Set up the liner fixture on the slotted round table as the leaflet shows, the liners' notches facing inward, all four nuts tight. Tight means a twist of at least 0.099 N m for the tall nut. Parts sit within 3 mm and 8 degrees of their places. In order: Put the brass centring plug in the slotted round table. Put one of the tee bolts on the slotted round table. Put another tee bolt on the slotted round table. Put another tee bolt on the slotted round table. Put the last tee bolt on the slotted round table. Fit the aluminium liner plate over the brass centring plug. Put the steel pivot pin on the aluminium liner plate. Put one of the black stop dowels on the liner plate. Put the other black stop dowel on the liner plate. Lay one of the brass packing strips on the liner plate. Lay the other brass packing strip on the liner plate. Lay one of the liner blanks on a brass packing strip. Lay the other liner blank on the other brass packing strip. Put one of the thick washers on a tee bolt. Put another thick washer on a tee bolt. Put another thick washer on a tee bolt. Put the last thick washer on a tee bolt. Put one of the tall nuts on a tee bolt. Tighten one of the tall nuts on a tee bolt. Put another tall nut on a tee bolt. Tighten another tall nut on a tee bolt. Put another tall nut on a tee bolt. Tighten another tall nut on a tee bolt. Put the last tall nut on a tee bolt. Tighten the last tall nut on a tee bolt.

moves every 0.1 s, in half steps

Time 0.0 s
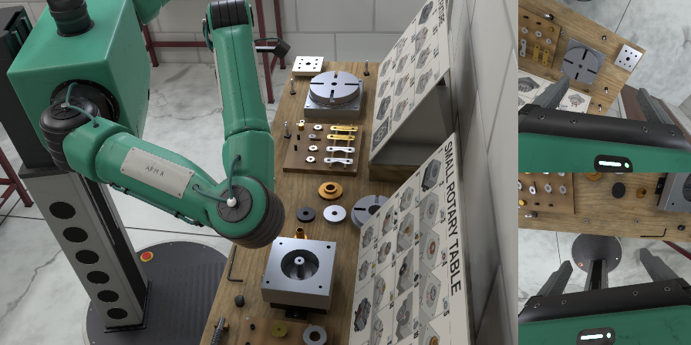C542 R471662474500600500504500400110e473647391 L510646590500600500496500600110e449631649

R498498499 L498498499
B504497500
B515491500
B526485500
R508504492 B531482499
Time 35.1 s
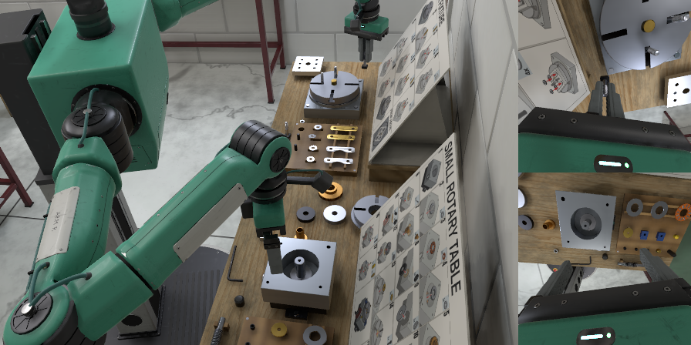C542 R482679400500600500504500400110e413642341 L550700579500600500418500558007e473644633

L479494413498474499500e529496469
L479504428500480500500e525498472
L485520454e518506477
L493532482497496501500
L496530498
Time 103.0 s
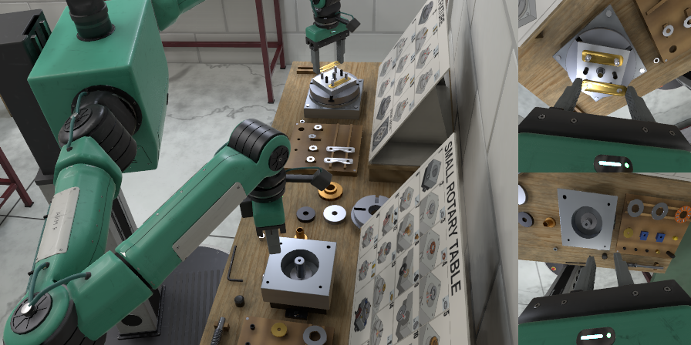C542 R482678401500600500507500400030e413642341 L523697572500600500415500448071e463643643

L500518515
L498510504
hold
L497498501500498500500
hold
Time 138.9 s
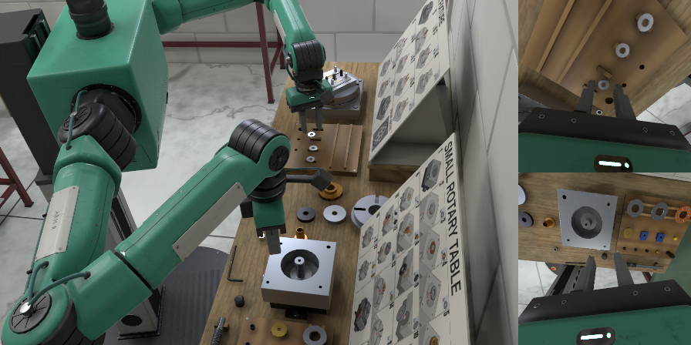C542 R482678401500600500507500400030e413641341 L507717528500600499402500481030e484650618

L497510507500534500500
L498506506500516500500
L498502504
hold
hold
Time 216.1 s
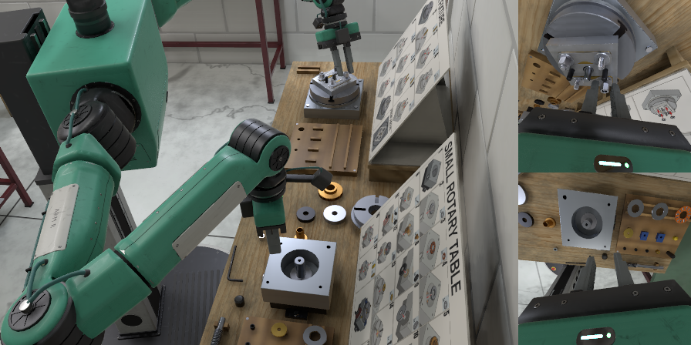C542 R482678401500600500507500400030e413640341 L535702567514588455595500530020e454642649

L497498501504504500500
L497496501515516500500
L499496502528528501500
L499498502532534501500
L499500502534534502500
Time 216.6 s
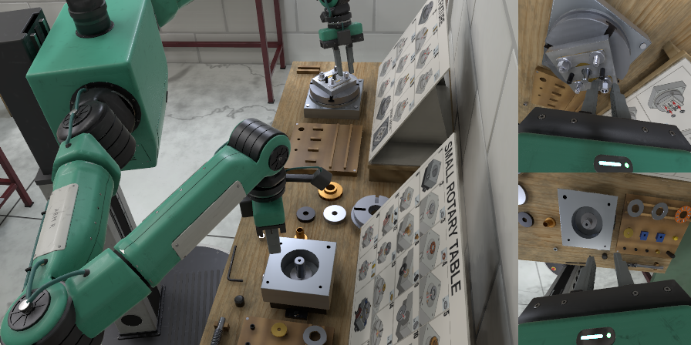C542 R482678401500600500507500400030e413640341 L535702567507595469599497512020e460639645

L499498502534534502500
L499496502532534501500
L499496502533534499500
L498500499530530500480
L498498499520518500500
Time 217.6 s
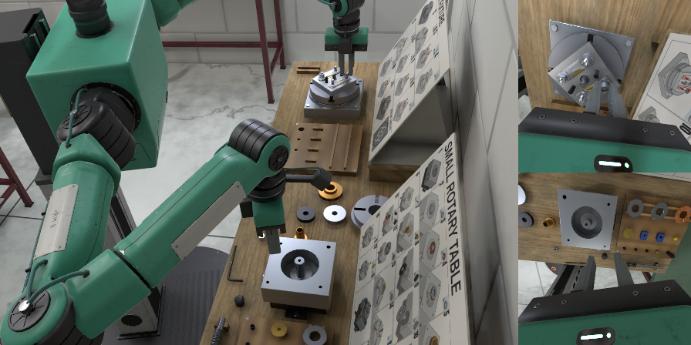C542 R482678401500600500507500400030e413640341 L535701567499600500598501478012e471633634

L497500503501548498500e501494498
L497500503501590498500
L497498503500610500500
L499498502500614500500
L499498502500614500500
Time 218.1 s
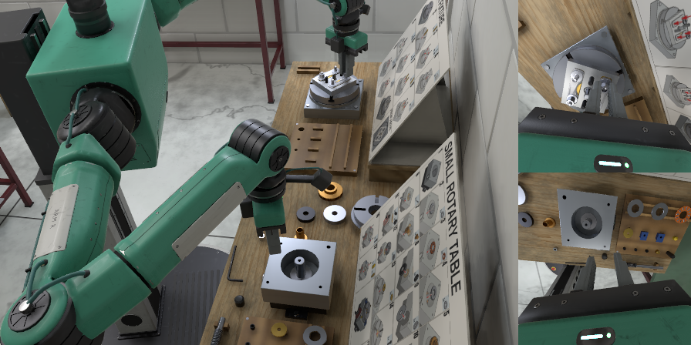C542 R482678401500600500507500400030e413640341 L535701567500600500564500423012e471633634

L498498504500614500500e500500500
L498498504501614498500
L498498504501614498500
L497498503500614500500
L497498503500616500500e500500500
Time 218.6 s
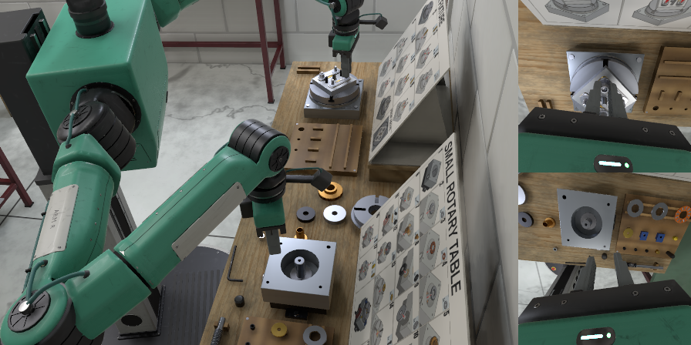C542 R482678400500600500507500400030e413640341 L535701567500600500455500411012e471635635

L498498504500616500500
L498498504503614499500
L498498504503614499500
L498500506500614500500e500502500
L498500506500614500500
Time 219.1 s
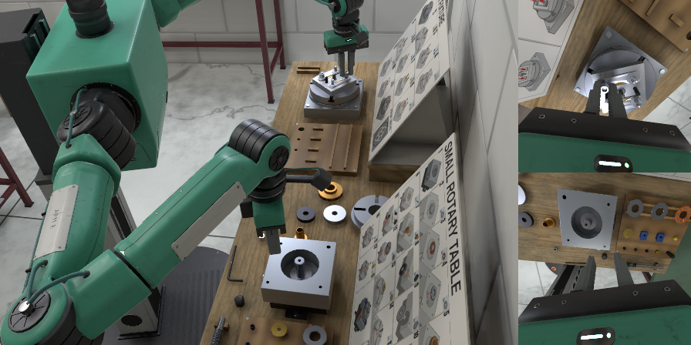C542 R482678400500600500507500400030e413641341 L535701567500600499400500497012e471635635

L498500504501614498500
L498498504503614499500
L498498504502616501500e504496495
L498498504500616500500
L498498504501614498500
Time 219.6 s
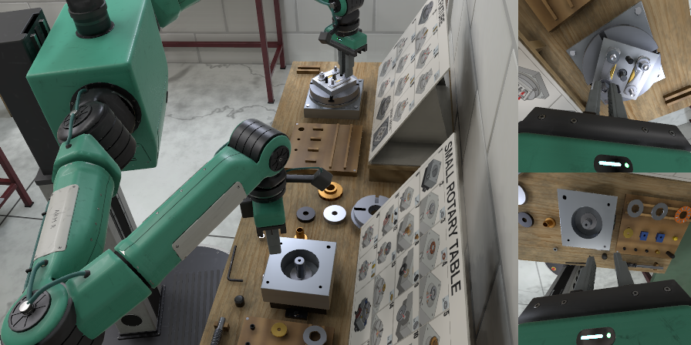C542 R482678401500600500507500400030e413640341 L535702567500600499440500580012e471636635

L498498504501614498500
L498498504502614501500
L498498504502614501500e504498495
L498500504501608498500
L498500504501568498500
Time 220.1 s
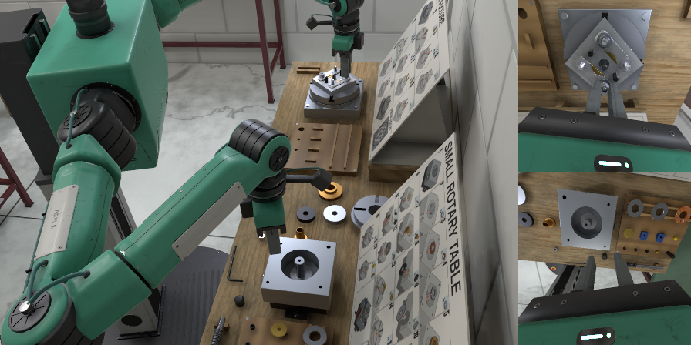C542 R482678400500600500507500400030e413641341 L535702567500600499548501588012e471637635

L498498504502526501500
L498498504502504501500
hold
L498498504501498498515
L499494502501500498508
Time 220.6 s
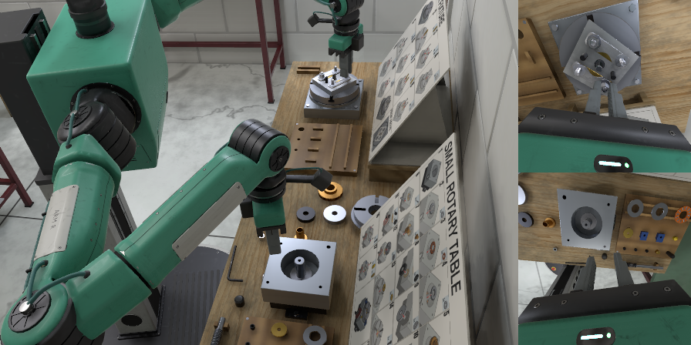C542 R482678400500600500507500400030e413641341 L535702568500600499557501582015e471637635

L497490501500492500500
L498490499500450500500
L497494501500406500500
L497498501500388500500e504494495
L497500501500384500500
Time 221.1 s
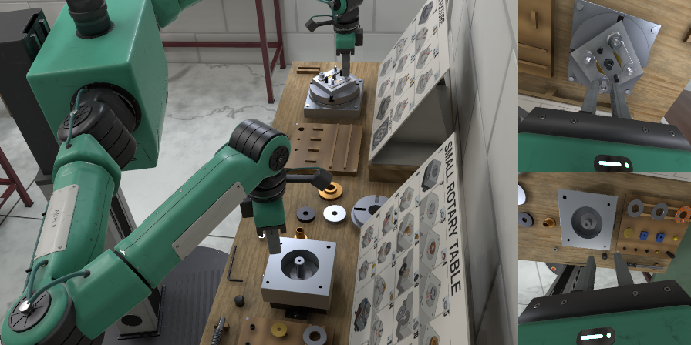C542 R482678401500600500507500400030e413640341 L535700568500600499515501599020e471636635

L498498499500382500500
L497500501500382500500e501494498
L499498502500382500500
L497498501500384500500
L497498501500382500500
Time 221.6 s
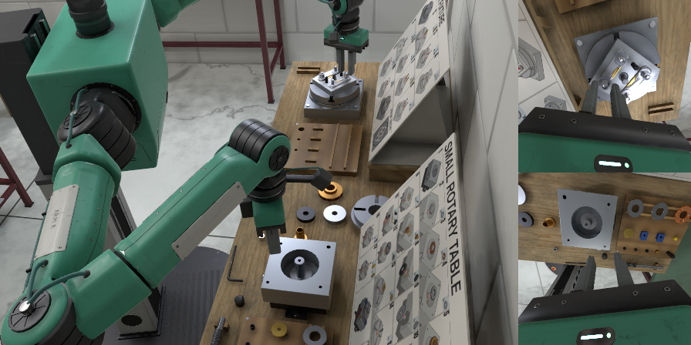C542 R482678401500600500507500400030e413641341 L535700567500600500413500550020e471635635

L497498501500382500500
L497498501500382500500e501492498
L497498501501384498500
L500498500501382498500
L497498501500382500500
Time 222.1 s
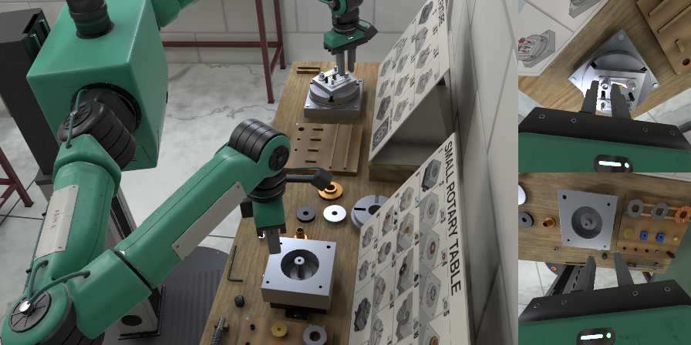C542 R482678401500600500507500400030e413641341 L535700567500600501410501456020e471634635

L497500501498382499500
L497500501500384500500e504494495
L497498501500382500500
L499496502500382500500
L499500502500382500500
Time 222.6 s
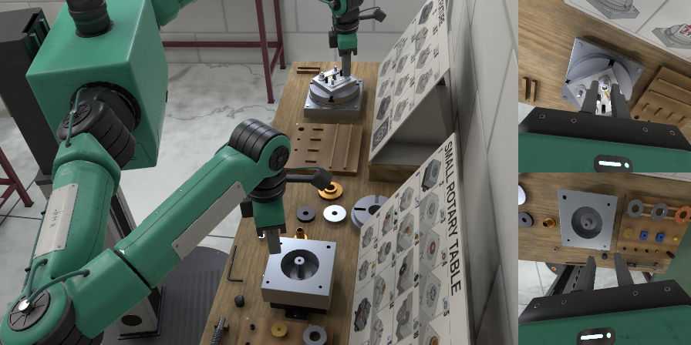C542 R482678401500600500507500400030e413640341 L535700567500600500509500400020e471633635

L499498502500382500500e505494493
L497498501501384498500
L497498501501382498500
L497500501500382500500e505494493
L497500501500390500500
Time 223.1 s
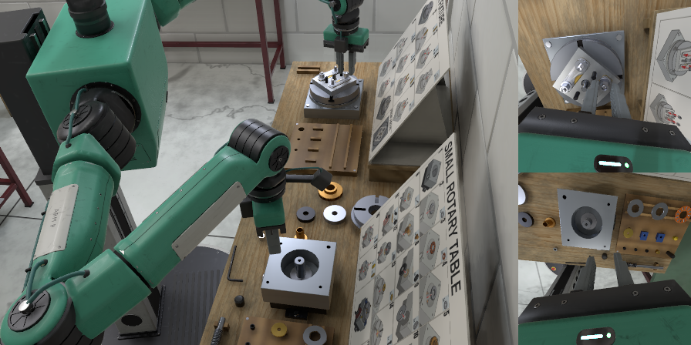C542 R482678401500600500507500400030e413640341 L535701567500600500592500462020e471632634

L497502501500432500500
L497506501500474500480
hold
L497500503
hold
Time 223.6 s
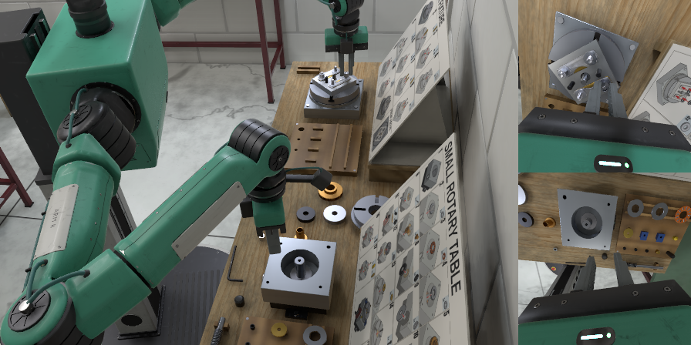C542 R482678401500600500507500400030e413640341 L535701567500600500600500492012e471631634

hold
hold
L499500502500550500500
L498500504500598500500
L498500504500616500500e503506497
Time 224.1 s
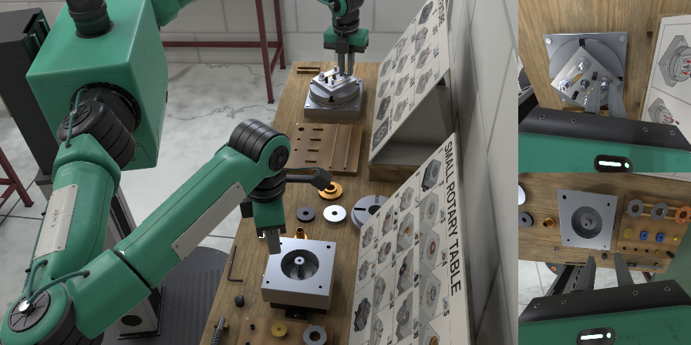C542 R482678401500600500507500400030e413640341 L535701567500600500586500448012e471632634

L497500501500618500500
L497500503500618500500
L497500503500618500500e504500495
L497500503500616500500
L497500503502616501500
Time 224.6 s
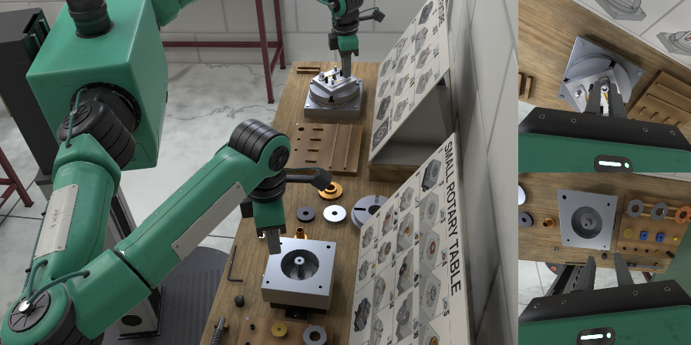C542 R482678401500600500507500400030e413640341 L535701567500600500505500400012e471633635

L497502503502618501500
L497502503500618500500
L498502504500618500500e500500500
L498502504500616500500
L498502504500618500500
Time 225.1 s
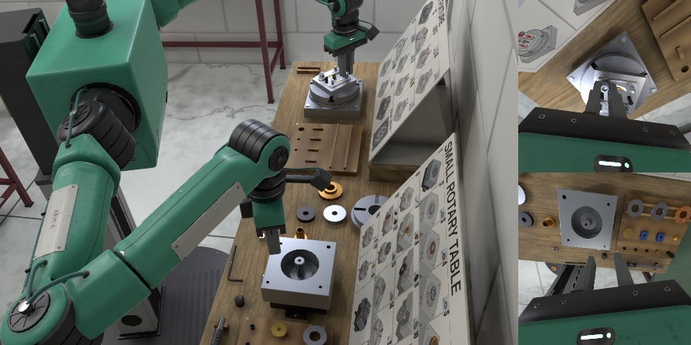C542 R482678400500600500507500400030e413640341 L535701567501600500409500459012e471634635

L498502504500618500500
L498502504502618501500
L498502504502618501500e504498495
L498500504500618500500
L498500504500618500500
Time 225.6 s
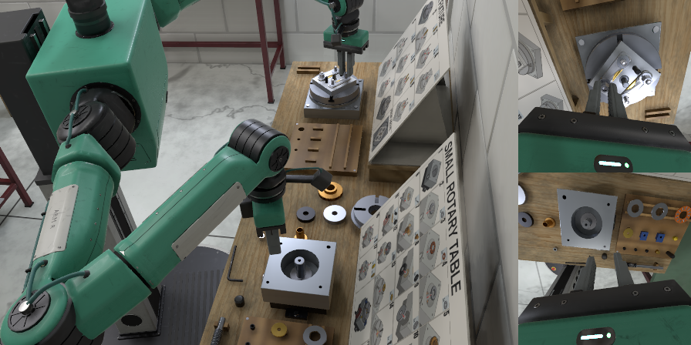C542 R482678400500600500507500400030e413640341 L535701567500600499422501562012e471635635

L498500504500618500500
L499500502501616498500
L498500504501618498500e504498495
L498500504500618500500
L498500504502618501500
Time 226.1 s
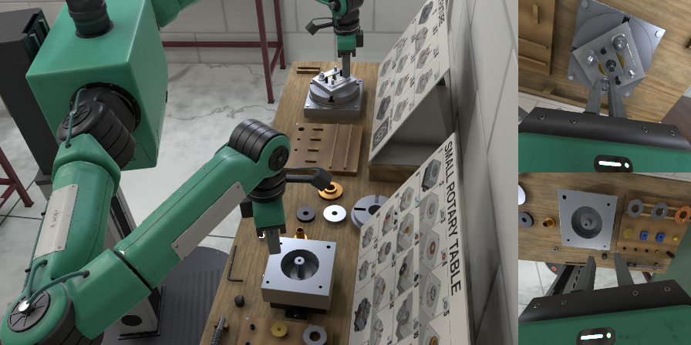C542 R482678400500600500507500400030e413640341 L535701567499600499519501598012e471636635

L498500504503608499500
L498500504501570498500
hold
hold
L498500504502500501500
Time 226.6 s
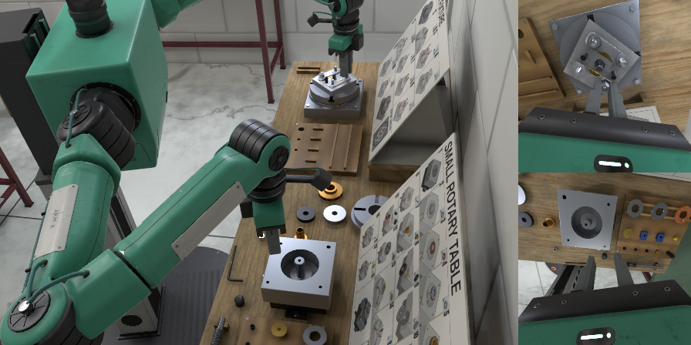C542 R482678400500600500507500400030e413640341 L535702567500600499557501582012e471637635

hold
hold
L499494502501498498514
L499490502501490498508
L499490502500452500500
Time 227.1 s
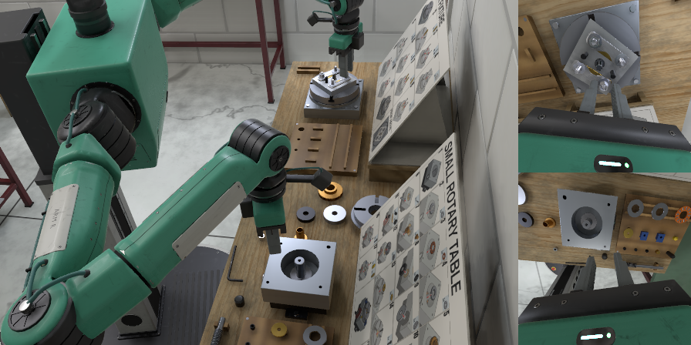C542 R482678401500600500507500400030e413640341 L535701568500600500552500586020e471637635

L497496501500408500500e505490493
L497498501500386500500
L498496499500382500500
L498496499500382500500
L497498501500384500500
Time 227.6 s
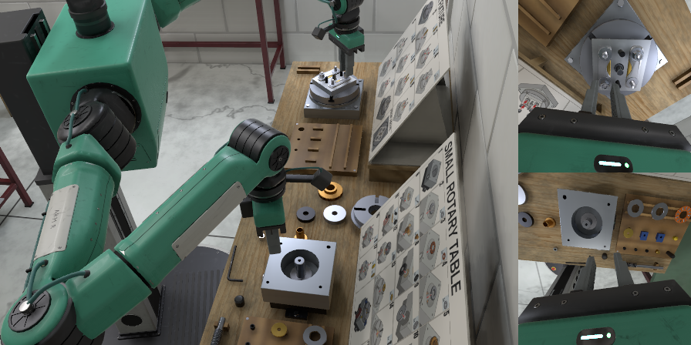C542 R482678401500600500507500400030e413641341 L535700567500600500461500592020e471635635

L497500501500384500500e500496500
L497500503500382500500
L499498502500382500500
L499500502500382500500e501492498
L499500502501382498500
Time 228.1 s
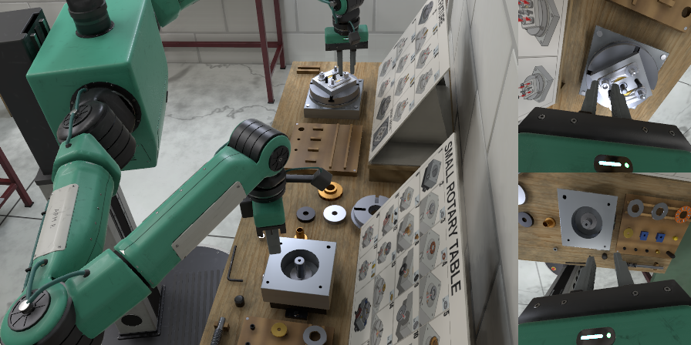C542 R482678401500600500507500400030e413640341 L535700568500600500400500498020e471634635

L497498501501384498500
L497498501500382500500
L497498501498384499500
L497498501500382500500e501492498
L497498503500382500500
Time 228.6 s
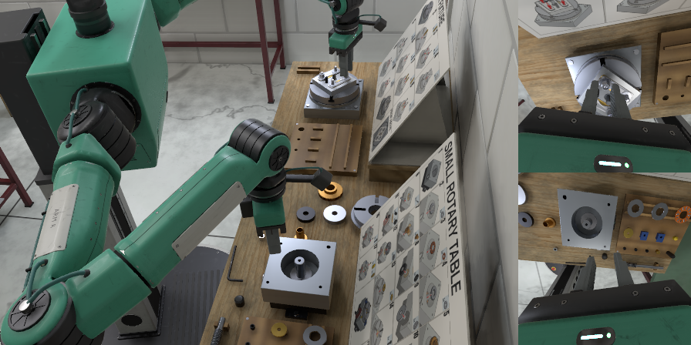C542 R482678401500600500507500400030e413640341 L535700568500600500446500416020e471633635

L497498501500384500500
L497500501500384500500
L500498500500382500500e505492493
L499498502500382500500
L497496501501382498500
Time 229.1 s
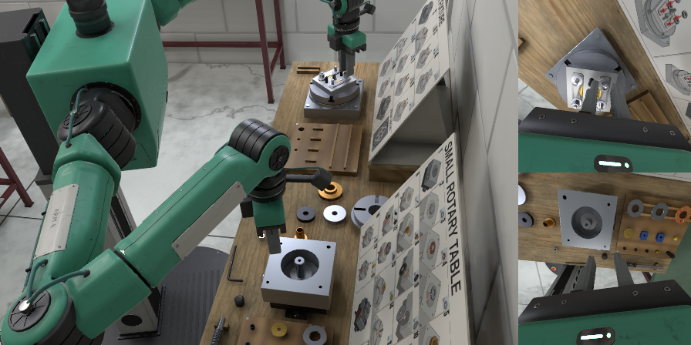C542 R482678401500600500507500400030e413640341 L535700568500600500559500419020e471632634

L497498501500382500500
L497500501500382500500e505494493
L499502502500390500500
L497504501500430500500
L497508501500474500480
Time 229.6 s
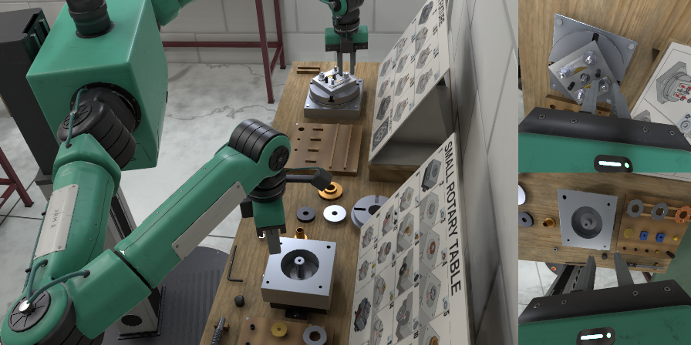C542 R482678401500600500507500400030e413640341 L535701567500600500600500491020e471631634

L497506501
L497502501
hold
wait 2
L497500501500550500500
L497500501500598500500
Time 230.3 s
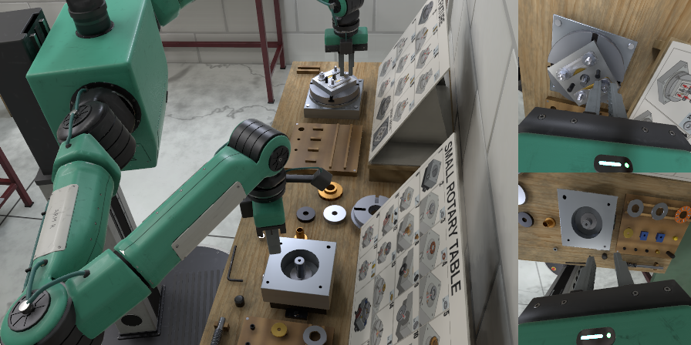C542 R482678401500600500507500400030e413640341 L535702567500600500599500488012e471631634

L497500501499616502500e503506497
L497500503500618500500
L497500503500618500500
L497500503500618500500e504502495
L497500503502616501500
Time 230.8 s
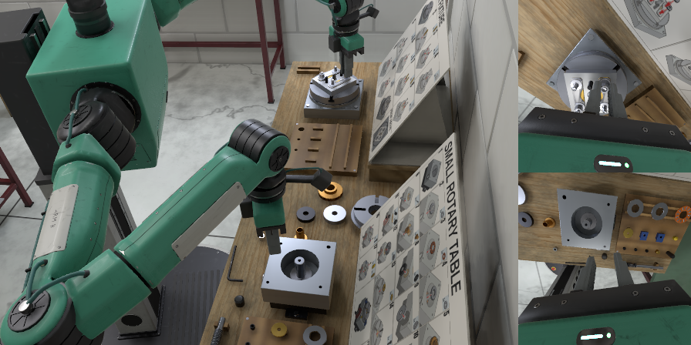C542 R482678401500600500507500400030e413640341 L535702567500600500526500404012e471633634

L497500503502618501500
L498500504500618500500
L498500504500618500500
L498500504500618500500e500498500
L498500504500618500500
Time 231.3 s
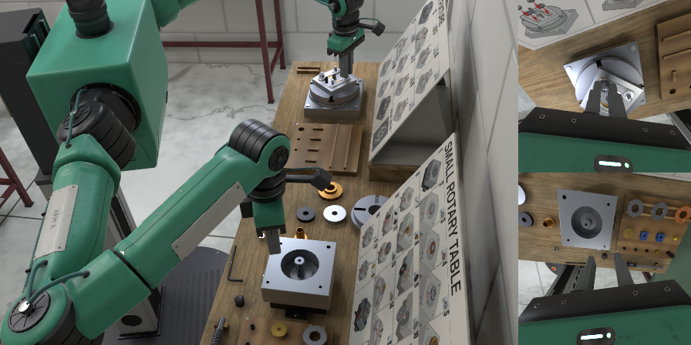C542 R482678400500600500507500400030e413640341 L535702567500600500427500432012e471634635

L498500504500618500500
L498500506501618498500
L498500504501618498500
L498500504500618500500e504500495
L498500504502618501500
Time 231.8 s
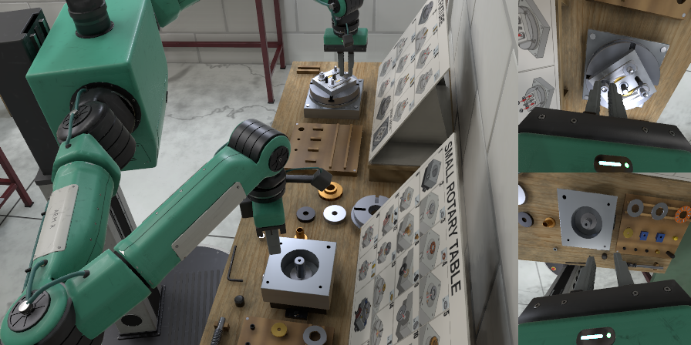C542 R482678401500600500507500400030e413640341 L535702567500600499403501523012e471635635

L498500504501618498500
L499500502501618498500
L499500502500618500500e504500495
L499500502500618500500
L499500502500618500500
